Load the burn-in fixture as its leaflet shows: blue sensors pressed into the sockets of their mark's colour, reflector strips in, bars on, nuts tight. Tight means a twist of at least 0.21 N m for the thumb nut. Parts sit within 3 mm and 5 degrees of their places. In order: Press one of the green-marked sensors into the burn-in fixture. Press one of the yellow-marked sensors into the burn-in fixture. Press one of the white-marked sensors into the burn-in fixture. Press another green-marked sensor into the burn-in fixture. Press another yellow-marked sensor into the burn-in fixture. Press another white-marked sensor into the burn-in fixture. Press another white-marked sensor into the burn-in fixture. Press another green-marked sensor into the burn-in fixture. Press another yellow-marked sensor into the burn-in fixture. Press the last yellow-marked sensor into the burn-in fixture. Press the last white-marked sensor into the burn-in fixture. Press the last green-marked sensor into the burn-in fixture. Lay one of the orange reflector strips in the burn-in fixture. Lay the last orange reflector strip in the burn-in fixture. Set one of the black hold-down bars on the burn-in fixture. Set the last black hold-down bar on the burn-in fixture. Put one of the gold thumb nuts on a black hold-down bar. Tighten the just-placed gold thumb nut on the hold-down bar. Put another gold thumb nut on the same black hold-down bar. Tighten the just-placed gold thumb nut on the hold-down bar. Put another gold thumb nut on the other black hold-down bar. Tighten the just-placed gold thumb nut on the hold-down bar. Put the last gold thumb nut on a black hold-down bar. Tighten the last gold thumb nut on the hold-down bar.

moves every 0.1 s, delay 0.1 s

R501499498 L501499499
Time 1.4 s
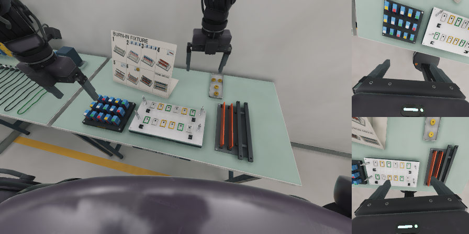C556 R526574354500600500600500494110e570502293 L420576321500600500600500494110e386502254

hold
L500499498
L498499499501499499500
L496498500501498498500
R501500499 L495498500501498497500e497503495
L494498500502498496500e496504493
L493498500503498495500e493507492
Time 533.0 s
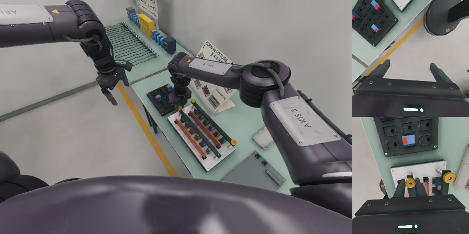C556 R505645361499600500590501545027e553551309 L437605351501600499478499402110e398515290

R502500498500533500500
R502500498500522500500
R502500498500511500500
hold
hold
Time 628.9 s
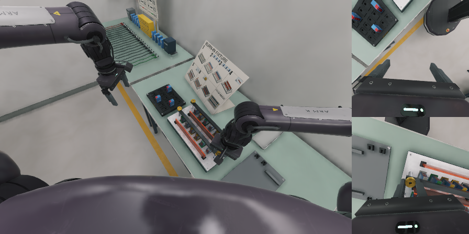C556 R550646295500600499423501563027e616550280 L437606351501600499478499402110e398515291

R500500499500541500500e500502500
R501500499500541500500e499503499
R501500499500541500500
R501500499500541500500
R501500499500541499500
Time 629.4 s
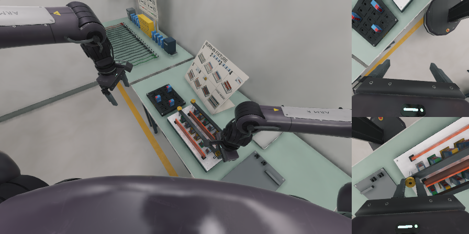C556 R550646295500600499491501600027e617551279 L437606351500600499478499402110e398515291

R501500499500542499500
R501500499500542500500e500501500
R500500499500541500500e499494503
R501500498500541500500e498493503
R501500498500541500500e499498501
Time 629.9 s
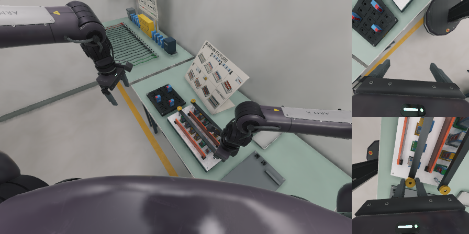C556 R550646295500600499565501576027e617552279 L437606351501600499478499402110e398515291

R501499498500540500500e500503499
R501500499500531500500e500503499
R500500499500521500500e499502501
R500500499500511500500
hold
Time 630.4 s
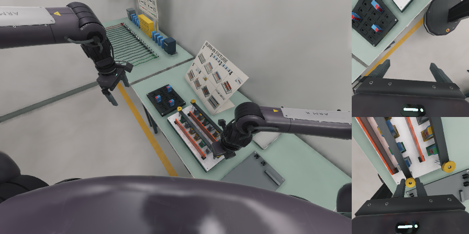C556 R550647295499600500597501522027e617553279 L437606351501600499478500402110e398515291

hold
R501500499500500500500
R501500499500500500510
hold
hold
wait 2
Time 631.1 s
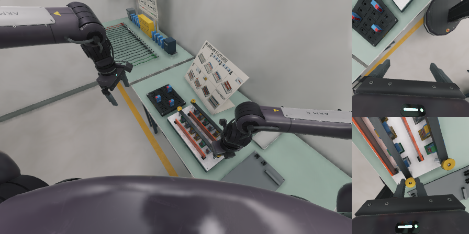C556 R550646295499600500598501519028e617552279 L437606351501600499478499402110e398515291

hold
R499499499500499500500
R499499499500492500500
R500499499501483500500
R500500499501472500500
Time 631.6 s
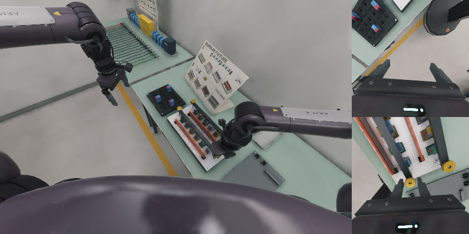C556 R550646295499600500596501528037e617552279 L437606351500600499478499402110e398515291

R500500499500464500500
R500499499500460500500e498495503
R501499499500459500500e498493503
R500499498500458500500
R500499498500458500500
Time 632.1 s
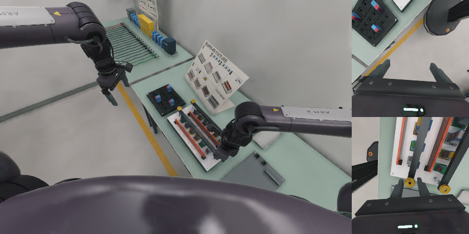C556 R550646295500600499554501584037e617550279 L437606351500600499478499402110e398515291

R500499499500459500500
R500500499500459500500
R500500499500459500500e497494504
R500499499500459500500e497493504
R500499499501459500500e499495503
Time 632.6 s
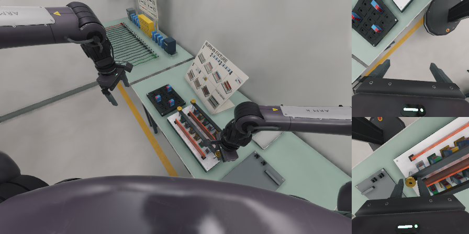C556 R550647295500600499478501597037e616549280 L437606351500600499478499402110e398516291

R500500499501459500500e499497502
R500500499500459500500e498497503
R501500499500459500500e498496503
R501500499500459500500e499497502
R500499499500459500500e498496503
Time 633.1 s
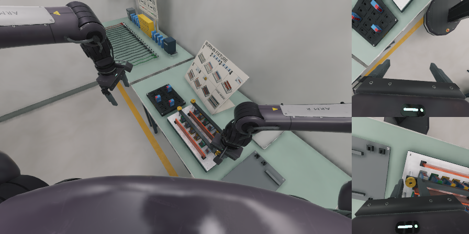C556 R550646295501600500415501552037e615546281 L437606351500600499478499402110e398515291

R500500498500459500500e498496503
R500500498500459500500e498496502 Le501505502
R500499499500459500500e498496502
R500499499500459500500e499497501
R500499499500459500500e498494502
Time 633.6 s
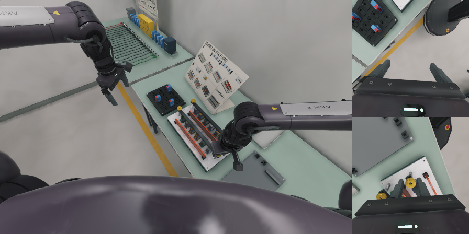C556 R550645295501600500403501476037e614543282 L437605351501600499478499402110e397516291

R501499499500459500500e498494502 Le503498503
R501499499500458500500e498495502
R500500499500459500500e499495502
R500500499500459500500e498496502
R499500499500459500500e501501500
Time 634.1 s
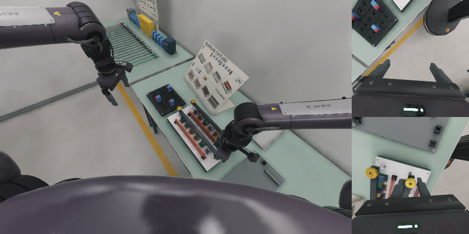C556 R550646295501600500449501414037e613542283 L437606351500600499478499402110e397516291

R500499499500459500500e502507498
R500499499500459500500e501502499
R500500498500458500500e499497501
R500499499500459500500e498495502
R500500500500459500500e498496502
